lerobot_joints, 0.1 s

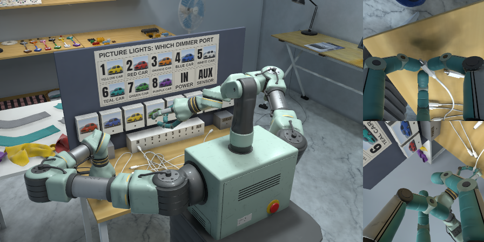R joints 108 36 -94 133 -153 63 124, 497 17 273, 64 62 -45, -77 52 -38, 33, tips 0 29 102, 20 11 146, -20 11 146. L joints 86 53 -92 111 -127 103 36, 457 273 24, 0 0 -100, 98 18 0, 12, tips 0 15 132, 11 -7 131, -11 -7 131. Torso joints 280. Base. Camera -626 583 924, 76 -45 -47, -51 -86 0
{"right_j1.pos": 107.6, "right_j2.pos": 36.4, "right_j3.pos": -94.3, "right_j4.pos": 133.1, "right_j5.pos": -152.9, "right_j6.pos": 62.9, "right_j7.pos": 123.5, "right_grip.pos": 23, "right_thumb_x.pos": 0.0, "right_thumb_y.pos": 28.8, "right_thumb_z.pos": 102.4, "right_index_x.pos": 19.7, "right_index_y.pos": 11.1, "right_index_z.pos": 146.3, "right_middle_x.pos": -19.6, "right_middle_y.pos": 11.2, "right_middle_z.pos": 146.5, "left_j1.pos": 85.7, "left_j2.pos": 53.4, "left_j3.pos": -92.1, "left_j4.pos": 111.1, "left_j5.pos": -126.6, "left_j6.pos": 103.3, "left_j7.pos": 36.3, "left_grip.pos": 8, "left_thumb_x.pos": 0.0, "left_thumb_y.pos": 15.4, "left_thumb_z.pos": 131.9, "left_index_x.pos": 11.4, "left_index_y.pos": -7.0, "left_index_z.pos": 131.4, "left_middle_x.pos": -10.8, "left_middle_y.pos": -7.0, "left_middle_z.pos": 130.8, "t1.pos": 280.5, "forward.pos": 0.0, "left.pos": 0.0, "turn_left.pos": 0.0}

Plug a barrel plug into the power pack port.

{"right_j1.pos": 107.6, "right_j2.pos": 36.4, "right_j3.pos": -94.3, "right_j4.pos": 133.1, "right_j5.pos": -152.9, "right_j6.pos": 62.9, "right_j7.pos": 123.5, "right_grip.pos": 23, "right_thumb_x.pos": 0.0, "right_thumb_y.pos": 28.7, "right_thumb_z.pos": 102.5, "right_index_x.pos": 20.1, "right_index_y.pos": 11.2, "right_index_z.pos": 146.4, "right_middle_x.pos": -19.4, "right_middle_y.pos": 11.3, "right_middle_z.pos": 146.2, "left_j1.pos": 86.8, "left_j2.pos": 53.3, "left_j3.pos": -92.0, "left_j4.pos": 111.3, "left_j5.pos": -126.1, "left_j6.pos": 104.3, "left_j7.pos": 36.0, "left_grip.pos": 0, "left_thumb_x.pos": 0.0, "left_thumb_y.pos": 13.0, "left_thumb_z.pos": 130.3, "left_index_x.pos": 10.1, "left_index_y.pos": -4.3, "left_index_z.pos": 130.2, "left_middle_x.pos": -9.8, "left_middle_y.pos": -5.0, "left_middle_z.pos": 129.7, "t1.pos": 280.5, "forward.pos": 0.0, "left.pos": 0.0, "turn_left.pos": 0.0}
